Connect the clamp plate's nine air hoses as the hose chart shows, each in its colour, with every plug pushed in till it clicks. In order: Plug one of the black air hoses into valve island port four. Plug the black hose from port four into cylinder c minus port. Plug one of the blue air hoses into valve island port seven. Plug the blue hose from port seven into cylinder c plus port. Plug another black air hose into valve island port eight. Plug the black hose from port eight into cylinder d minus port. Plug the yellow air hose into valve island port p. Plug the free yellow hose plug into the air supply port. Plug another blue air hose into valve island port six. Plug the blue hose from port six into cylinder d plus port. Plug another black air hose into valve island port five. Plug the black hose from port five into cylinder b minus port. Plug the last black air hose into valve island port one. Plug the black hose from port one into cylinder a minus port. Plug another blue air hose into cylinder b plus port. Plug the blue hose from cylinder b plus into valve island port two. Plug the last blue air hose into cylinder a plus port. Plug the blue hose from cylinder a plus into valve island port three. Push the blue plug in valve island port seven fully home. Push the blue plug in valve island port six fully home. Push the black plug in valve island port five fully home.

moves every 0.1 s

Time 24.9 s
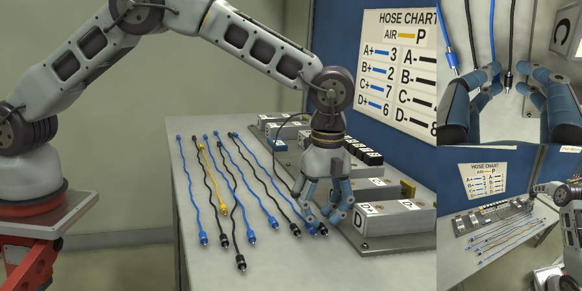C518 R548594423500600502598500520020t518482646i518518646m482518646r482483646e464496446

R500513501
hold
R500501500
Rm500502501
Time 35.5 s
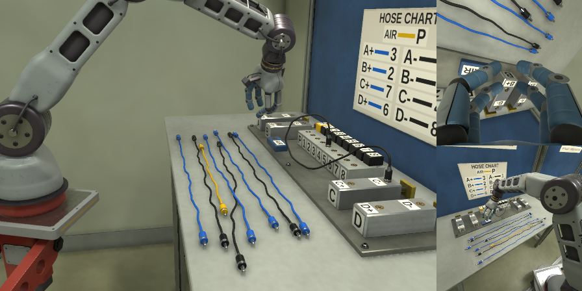C518 R529567540487589544439458567020t518482647i518518647m482518647r482482647e451480487

R486507541489469487500
R486507543489469487500
R485508544489469487500
R484509546489469488500
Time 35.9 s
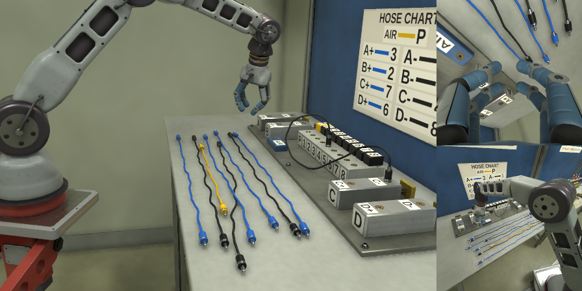C518 R523570557489597523409481536020t518482647i518518647m482518647r482482647e449482501

R484511548489469488500
R483515550489468489500
R483520549489469490500
R486526539491477493500
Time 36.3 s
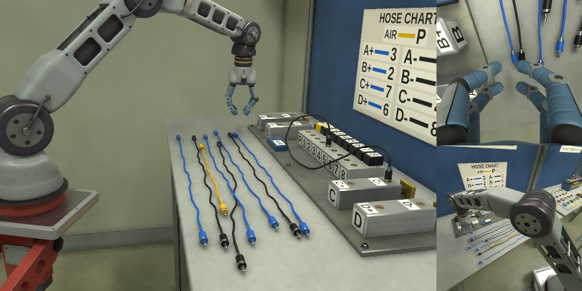C518 R516577577498600504400498494020t518482647i518518647m482518647r482482647e447488517

R490525527494485496500
R496517513497493498500
hold
R500500500
